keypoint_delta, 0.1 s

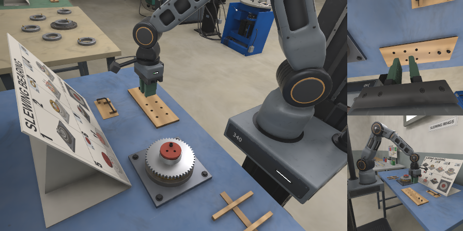R -54 383 591, 0 100 0, -55 0 84, 20. Base. Camera 482, 5 63 77, 100 -8 0

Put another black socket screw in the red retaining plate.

R485511540499500502499500502 B500500500
